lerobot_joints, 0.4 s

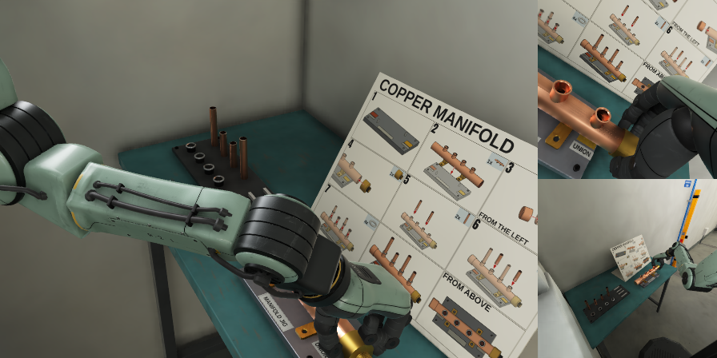R joints 80 22 72 30 -72 -56, 293 -566 57, 0 0 -100, 89 -46 0, 35, tips 19 28 149, 31 83 150, 7 83 149, -14 51 67. Torso joints 763. Base. Camera -189 -780 641, 68 50 -54, 59 -81 0
{"j1.pos": 79.7, "j2.pos": 22.5, "j3.pos": 72.3, "j4.pos": 29.8, "j5.pos": -72.3, "j6.pos": -55.7, "grip.pos": 31, "thumb_x.pos": 18.7, "thumb_y.pos": 28.4, "thumb_z.pos": 148.7, "index_x.pos": 30.6, "index_y.pos": 82.6, "index_z.pos": 149.9, "middle_x.pos": 7.4, "middle_y.pos": 83.1, "middle_z.pos": 149.5, "ring_x.pos": -13.5, "ring_y.pos": 51.2, "ring_z.pos": 67.1, "t1.pos": 762.8, "forward.pos": 0.0, "left.pos": 0.0, "turn_left.pos": 0.0}

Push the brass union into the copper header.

{"j1.pos": 79.6, "j2.pos": 22.3, "j3.pos": 72.5, "j4.pos": 29.6, "j5.pos": -72.2, "j6.pos": -55.2, "grip.pos": 34, "thumb_x.pos": 19.1, "thumb_y.pos": 27.1, "thumb_z.pos": 148.8, "index_x.pos": 30.7, "index_y.pos": 84.5, "index_z.pos": 150.0, "middle_x.pos": 7.4, "middle_y.pos": 85.0, "middle_z.pos": 149.7, "ring_x.pos": -13.5, "ring_y.pos": 51.2, "ring_z.pos": 67.0, "t1.pos": 762.8, "forward.pos": -0.2, "left.pos": 0.0, "turn_left.pos": 0.0}
